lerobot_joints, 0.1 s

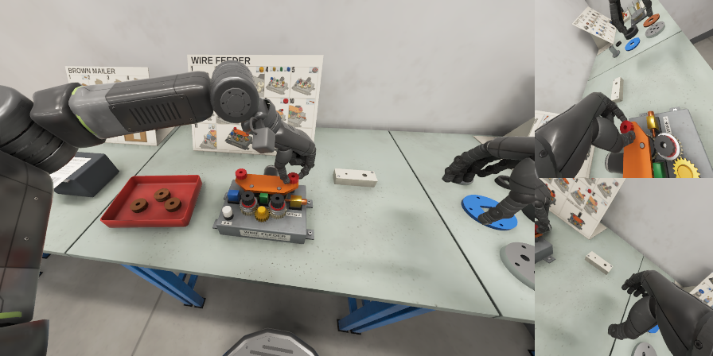R joints 115 78 -69 129 -90 88 -130, 405 -288 154, -1 7 -100, 100 5 0, 70, tips 15 4 125, 21 89 125, 4 89 126, -13 90 122, -28 91 109. L joints 118 33 -92 105 102 -56 7, 471 1 99, 0 0 -100, -39 92 0, 10, tips 19 -30 125, 15 -64 124, 7 -45 62, -10 -43 56, -22 -42 51. Torso joints 176. Base. Head 8 35. Camera 167 12 398, 69 11 -71, 14 -99 -2
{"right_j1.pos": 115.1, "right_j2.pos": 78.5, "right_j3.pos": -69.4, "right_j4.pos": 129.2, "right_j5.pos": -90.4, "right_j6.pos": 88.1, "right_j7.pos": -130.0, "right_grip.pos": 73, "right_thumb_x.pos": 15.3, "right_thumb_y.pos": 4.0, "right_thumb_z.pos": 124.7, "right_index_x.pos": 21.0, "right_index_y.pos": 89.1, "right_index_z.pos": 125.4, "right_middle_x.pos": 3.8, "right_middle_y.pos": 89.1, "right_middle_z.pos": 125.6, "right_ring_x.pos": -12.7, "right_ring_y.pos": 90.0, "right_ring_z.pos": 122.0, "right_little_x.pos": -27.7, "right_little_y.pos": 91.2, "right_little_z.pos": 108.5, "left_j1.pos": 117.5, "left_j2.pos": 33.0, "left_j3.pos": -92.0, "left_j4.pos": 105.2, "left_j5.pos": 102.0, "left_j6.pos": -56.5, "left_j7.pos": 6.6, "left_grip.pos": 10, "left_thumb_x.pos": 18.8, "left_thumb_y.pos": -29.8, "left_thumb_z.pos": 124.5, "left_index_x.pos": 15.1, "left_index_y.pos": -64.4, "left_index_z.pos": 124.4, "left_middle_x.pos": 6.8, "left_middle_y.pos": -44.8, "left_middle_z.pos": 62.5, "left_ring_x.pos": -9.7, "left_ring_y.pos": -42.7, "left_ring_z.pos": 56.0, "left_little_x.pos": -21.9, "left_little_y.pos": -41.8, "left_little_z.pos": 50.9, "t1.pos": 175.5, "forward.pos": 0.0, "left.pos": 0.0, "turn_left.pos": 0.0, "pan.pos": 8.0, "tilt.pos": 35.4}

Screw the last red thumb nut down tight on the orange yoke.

{"right_j1.pos": 115.0, "right_j2.pos": 78.5, "right_j3.pos": -69.5, "right_j4.pos": 129.1, "right_j5.pos": -90.5, "right_j6.pos": 88.0, "right_j7.pos": -130.0, "right_grip.pos": 73, "right_thumb_x.pos": 15.4, "right_thumb_y.pos": 3.9, "right_thumb_z.pos": 124.7, "right_index_x.pos": 21.0, "right_index_y.pos": 89.3, "right_index_z.pos": 125.4, "right_middle_x.pos": 3.9, "right_middle_y.pos": 89.3, "right_middle_z.pos": 125.6, "right_ring_x.pos": -12.7, "right_ring_y.pos": 90.2, "right_ring_z.pos": 122.0, "right_little_x.pos": -27.7, "right_little_y.pos": 91.3, "right_little_z.pos": 108.5, "left_j1.pos": 115.7, "left_j2.pos": 32.6, "left_j3.pos": -90.3, "left_j4.pos": 103.1, "left_j5.pos": 105.2, "left_j6.pos": -57.8, "left_j7.pos": -0.9, "left_grip.pos": 0, "left_thumb_x.pos": 15.8, "left_thumb_y.pos": -52.9, "left_thumb_z.pos": 116.4, "left_index_x.pos": 18.1, "left_index_y.pos": -45.7, "left_index_z.pos": 117.7, "left_middle_x.pos": 6.8, "left_middle_y.pos": -44.9, "left_middle_z.pos": 62.4, "left_ring_x.pos": -9.8, "left_ring_y.pos": -42.9, "left_ring_z.pos": 55.8, "left_little_x.pos": -21.5, "left_little_y.pos": -41.8, "left_little_z.pos": 50.9, "t1.pos": 175.5, "forward.pos": -0.2, "left.pos": -0.2, "turn_left.pos": 0.0, "pan.pos": 8.0, "tilt.pos": 35.4}
